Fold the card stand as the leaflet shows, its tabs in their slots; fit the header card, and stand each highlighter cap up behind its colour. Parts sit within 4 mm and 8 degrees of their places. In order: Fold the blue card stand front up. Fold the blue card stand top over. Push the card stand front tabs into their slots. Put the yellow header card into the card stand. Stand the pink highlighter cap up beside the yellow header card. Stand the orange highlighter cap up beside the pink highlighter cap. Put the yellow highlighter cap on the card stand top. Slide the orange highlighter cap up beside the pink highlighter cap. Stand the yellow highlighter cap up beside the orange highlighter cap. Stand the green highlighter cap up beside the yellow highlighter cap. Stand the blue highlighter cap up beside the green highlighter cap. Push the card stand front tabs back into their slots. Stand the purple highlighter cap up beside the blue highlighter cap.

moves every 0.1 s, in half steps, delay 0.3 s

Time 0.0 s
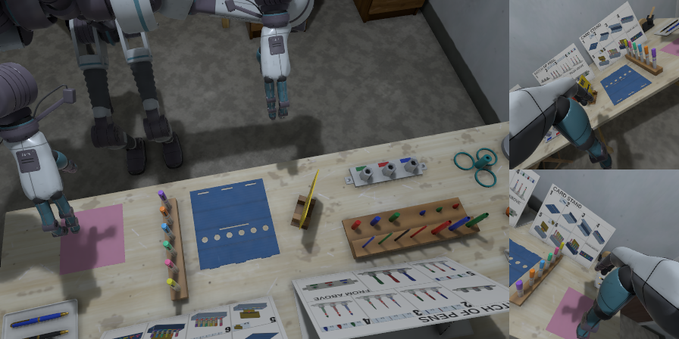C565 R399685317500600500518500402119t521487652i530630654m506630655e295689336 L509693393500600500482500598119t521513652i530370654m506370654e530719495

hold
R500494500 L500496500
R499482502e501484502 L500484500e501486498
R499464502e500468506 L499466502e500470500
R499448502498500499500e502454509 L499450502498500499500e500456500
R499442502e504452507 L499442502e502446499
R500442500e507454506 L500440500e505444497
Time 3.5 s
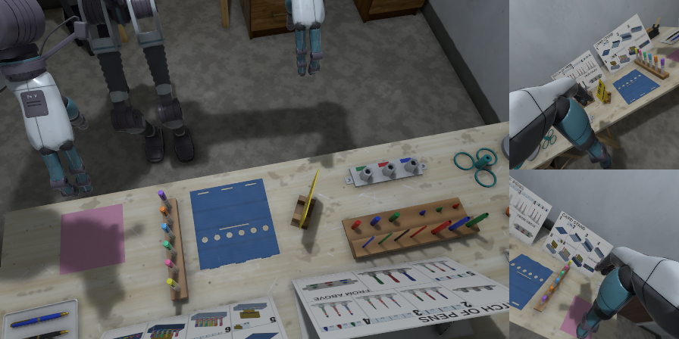C565 R416656328500600501518501402119t521487652i530630654m506630655e313662350 L526663405500600500482500598119t521513652i530370654m506370654e546690505

B483541501
B483542501
B483542501
B483542500
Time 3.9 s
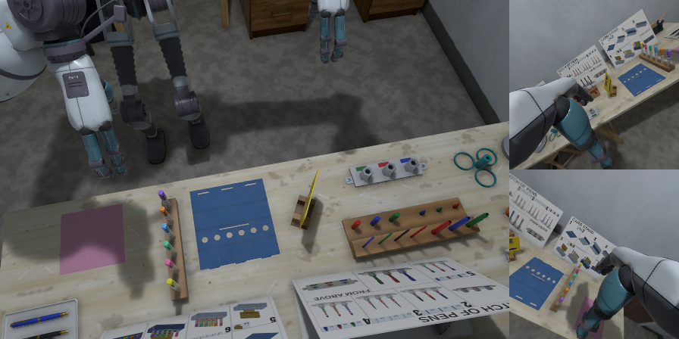C565 R431656338500600500519500402119t521487652i530630654m506630655e327662359 L541663414500600500482500598119t521513652i530370654m506370654e560690514

B483542501
B483541501
B484540501
B484538500
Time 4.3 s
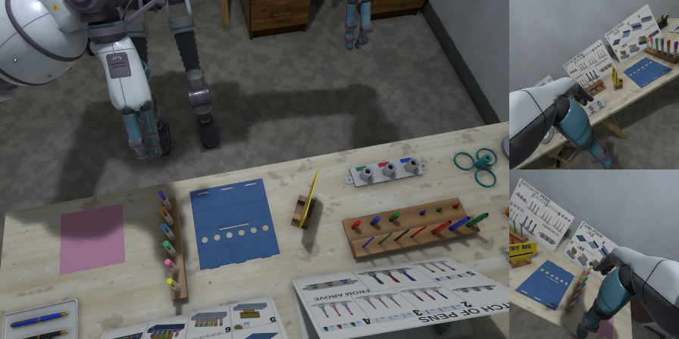C565 R446656348500600500519500402119t521487652i530630654m506630655e342662368 L556664424500600500481500598119t521513652i530370654m506370654e575690524

B485536500
B486534501
B488532501
B489529501
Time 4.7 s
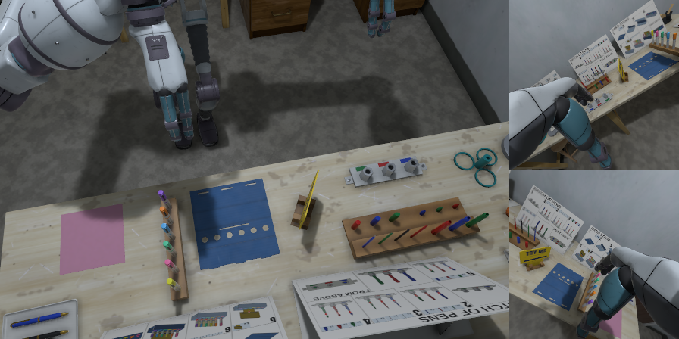C565 R461655357500600500519500402119t521487652i530630654m506630655e357662378 L571664434500600500481500598119t521513652i530370654m506370654e590690534

B490525500
B491521500
B492518500
B494515501
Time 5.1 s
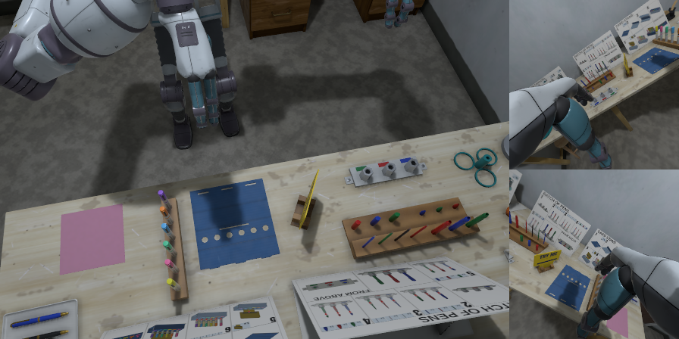C565 R473655364500600500519500402119t521487652i530630654m506630655e369662385 L582664442500600500481500598119t521513652i530370654m506370654e601690541

B495511500
B497507500
hold
hold
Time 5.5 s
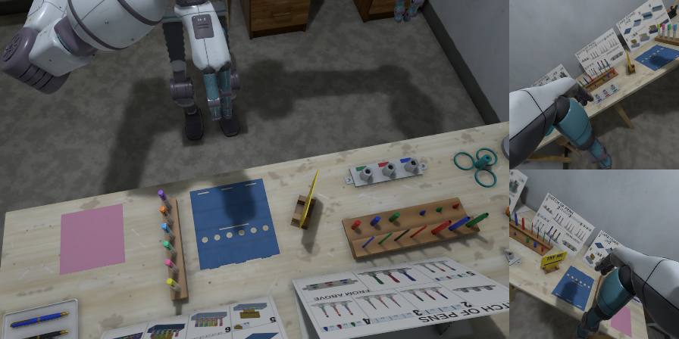C565 R479655369500600500519500402119t521487652i530630654m506630655e376662390 L588663446500600500481500598119t521513652i530370654m506370654e608690546

hold
hold
hold
hold
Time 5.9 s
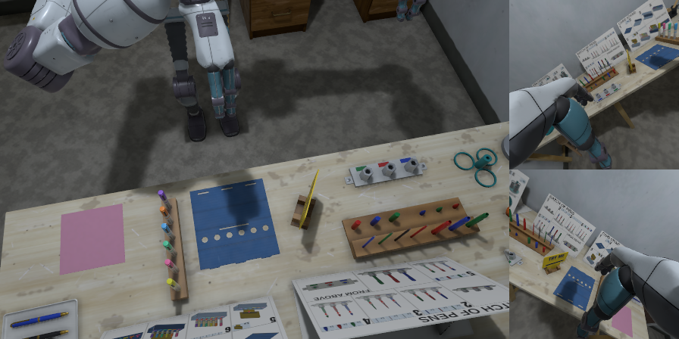C565 R480655369500600500519500402119t521487652i530630654m506630655e378662391 L589663446500600500481500598119t521513652i530370654m506370654e610690547

Lm500502500
Li497500500m500524498
Li494500500m500554482
Li493500499m502566454
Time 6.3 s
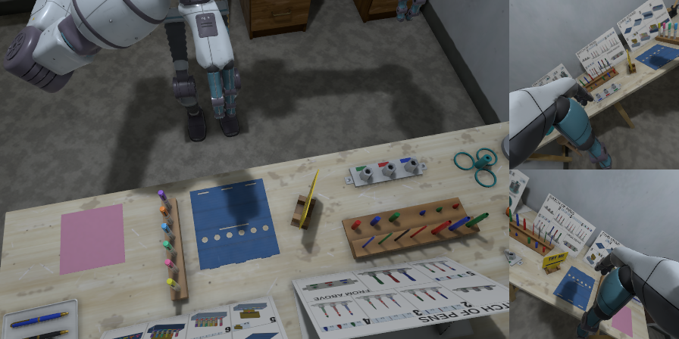C565 R480655369500600500519500402119t521487652i530630654m506630655e378662391 L589664446500600500481500598119t521513652i530370654m506370654e610690547

Li495500499m503547449
Lm502519464
Lm501505486
Lm500502492
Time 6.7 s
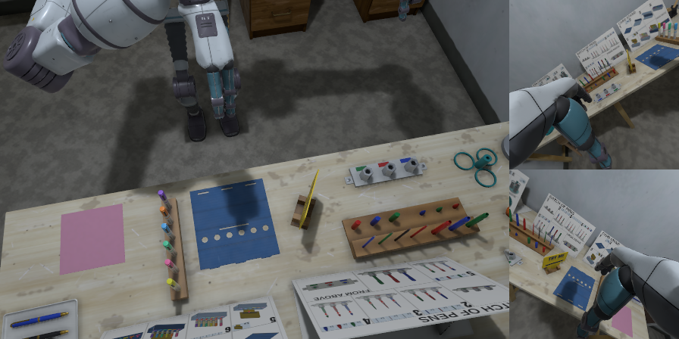C565 R480656369500600500519500402119t521487652i530630654m506630655e378662391 L589664446500600500481500598090t521514652i523371653m507436622e610690547

Lm500500494
hold
hold
hold
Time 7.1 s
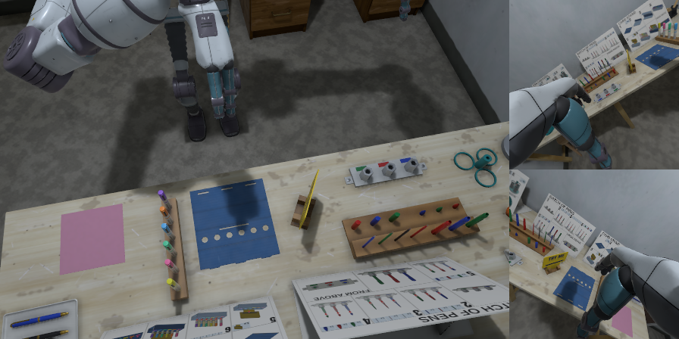C565 R480655369500600500519500402119t521487652i530630654m506630655e378662391 L589663446500600500481500598085t521514652i522371653m508446595e610690547

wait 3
R501508488t500503501i500497501m500497500e487484501 L495506482498504499500
R503516476501500502500t500506501i500494501m500493500e479470500 L488514461497510497500
R503524459t500509501i500491501m500491500e475462501 L478526431493518494500
R504530451503500503500t500510500i500490500m500490500e477464502 L469534406491524493500
R505536439503500503500t500510500i500490500m500490500e474458503 L456540385488530490500
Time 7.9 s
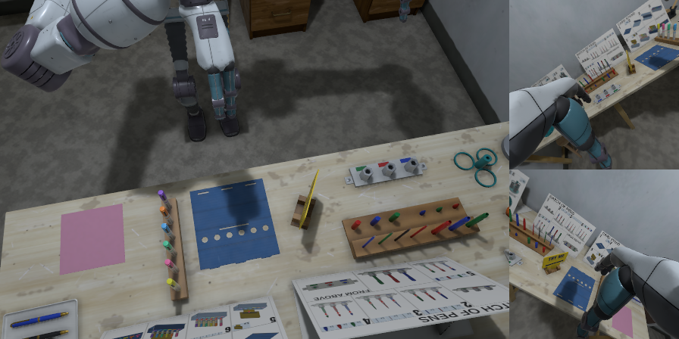C565 R480656368499600500519500402119t521488652i530628654m506628654e377661391 L589664444500600499483501598085t521514652i522371653m508445593e610690547

R504538435503500503500t500510500i500490500m500489500e485468502 L447542381487532488500
R503532445501500502500t500511500i500490500m500489500e496486501 L451532409486526490500
R502524463501500502500t500511500i500490500m500489500 L465520442489516495500
R503516476t500511500i500490500m500489500 L475510464490512497500
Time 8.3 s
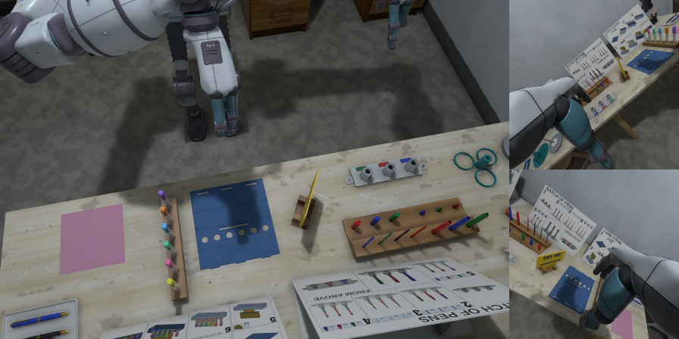C565 R481663358496600503519504402094t522501653i530614655m506615654e372653391 L582671425505600494500506600085t521514652i522371653m508445593e613681545

R504514480t500511500i500489500m500489500 L478510469492510498500
R502514478500500500500t500510500i500489500m500489500 L476510468492510498500
R503516476t500509500i500489500m500489500 L476510466493510496500e506420502
R503516474501500502500t500508500i500495500m500495500 L478510467495510496500e503382505
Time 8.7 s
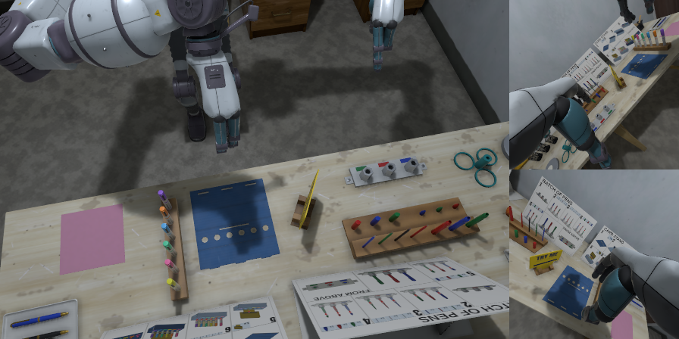C565 R482667350494600504519505402066t522515653i530601655m506601655e373651391 L575675413509599488512510599085t521514652i522371653m508445593e617665543

R504516472t500502500i500496500m500496500 L474510466495510496500e495352496
R503518468501500502500t500503500 L464512459493514494500e488354476
R502522463t500501500i500497500 L457514454491516493500e484380460
R503526459501500502500t500505499i500496499m500497499 L454516451491516493500
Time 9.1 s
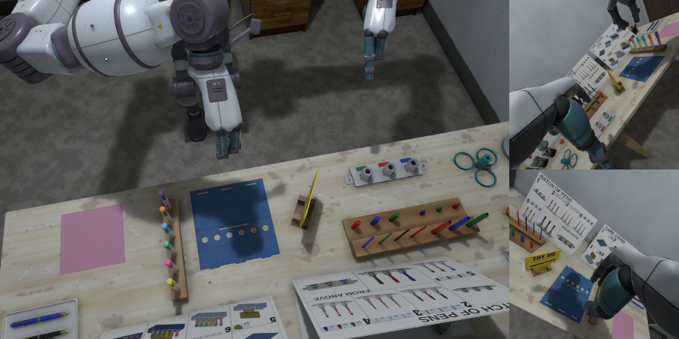C565 R482670346493600505519506402044t521525653i530590655m506590655e374653391 L571677406511598485519513597085t521514652i522371652m508445593e618646543

R503526459501498502500t499500500i500500499m500499500 L454516451491516493500
R505530452501498504500t500501500i500502500m500501500 L443520444488522490500
R506536441501500504500t500499500e521504498 L427522435487526486500
R510542430503500505500m500501500e532502497 L411526427486530484500
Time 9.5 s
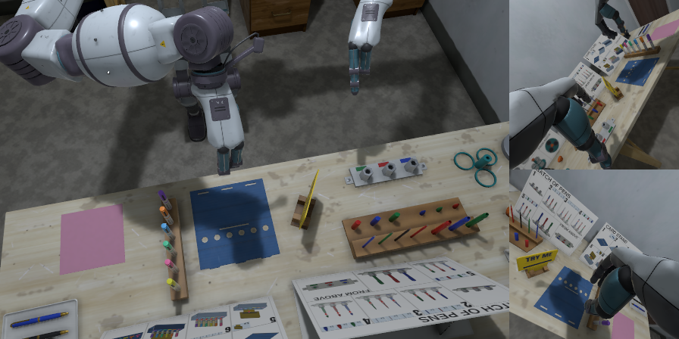C565 R483675338491599507519508402038t522528653i530586654m506587654e376654390 L563680397515597479529516594085t521514652i522371652m508445593e615619536

R508548421503500505500e538504496 L393530422483534481500
R507556417503500505500e547510495 L380534424481538480500
R508562419503500505500e547514497 L370532430479542477500
R508564429505500504500e546516499 L367530435478542475500
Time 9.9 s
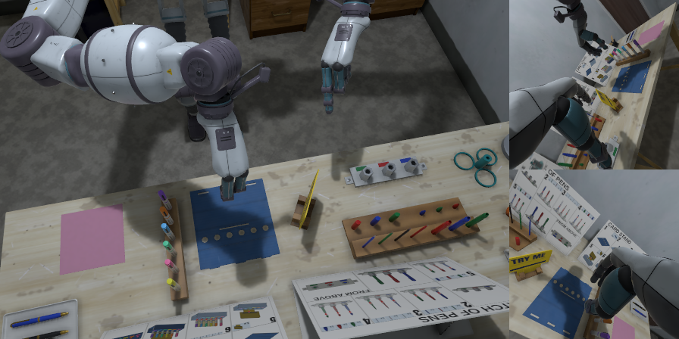C565 R484681326488599509519511403041t521528653i530588655m506589654e381654390 L548684384520593469547519586085t521514652i522371652m508445593e609603518

R506570441505500504500 L360532443477544473500
R505574454505500504500 L356538451475544472500
R504580464506500502500 L357550463475546472500
R505580468506500502500 L362564473474544474500
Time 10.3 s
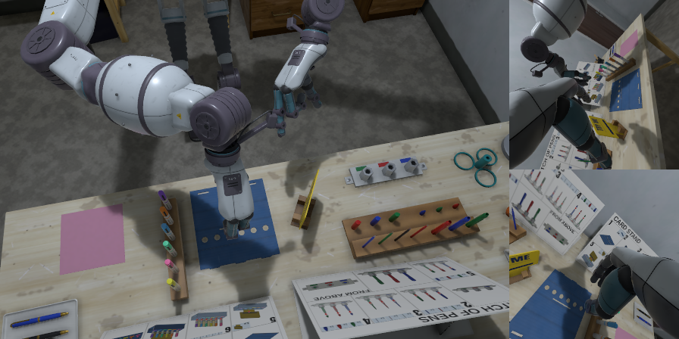C565 R485694311484598514519516403041t521527653i530588655m506589654e391657389 L523690370524584452571518568085t521514652i522371652m508445593e602602492

R506582473506500502500 L372584482476544474500
R505578474506500502500e534524505 L383598487477540477500
R505578476506500500500e534522505 L405602481479534479500
R505572476506500500500 L429594471484526485500
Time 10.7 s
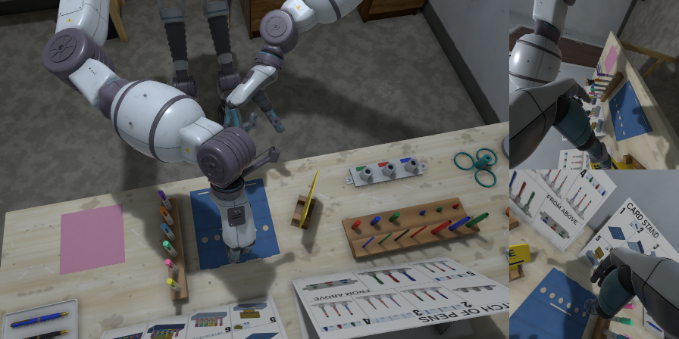C565 R486709304482597519518522404041t521527653i530588655m506589654e400662390 L495700362522570432591511541085t521514652i522371652m508445593e593609467

R504564478504500501500 L463574456490516491500
R504556480504500501500 L490554449495508496500
R502546484 L507538448
R505534489502500501500 L508528459
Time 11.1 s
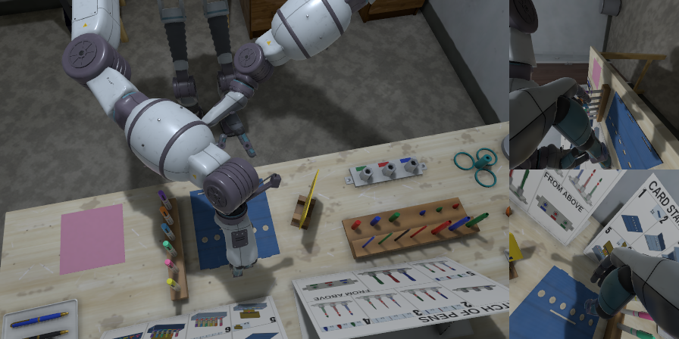C565 R487724299482595524518527406041t521527653i530588655m506589654e408667391 L478719357516559421598501521085t521514652i522371652m508445593e584625448

R502518494 L505514474
hold
L500500500
hold
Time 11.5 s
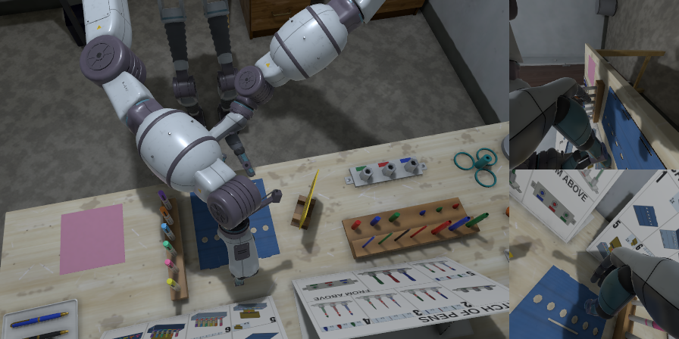C565 R487733296481594527518530406041t521527653i530588655m506589654e416670393 L478726347515558420598501519085t521514652i522371653m508445593e581633443

hold
hold
hold
hold
